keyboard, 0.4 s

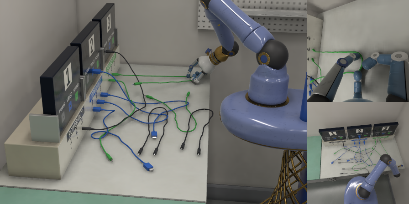R 178 835 2083, -66 67 34, 60 74 -30, 11, tips 0 -2 148, 17 9 109, -16 9 108. Base. Camera 1645, 0 42 91, 100 -1 0

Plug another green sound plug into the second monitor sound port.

> d25 f1 w20 thumb 0 2 -1
